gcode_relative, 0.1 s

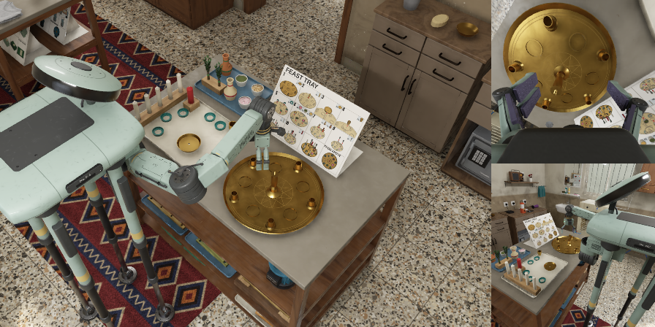R 582 -328 981, 1 0 -100, 67 74 0, 112. Base. Camera -315 -1086 2377, 46 43 -78, 69 -73 1

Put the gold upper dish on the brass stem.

G91 G1 X-3.8 Y23.1 Z-4.3 A0.1 B0.2 C5.5 S112.2
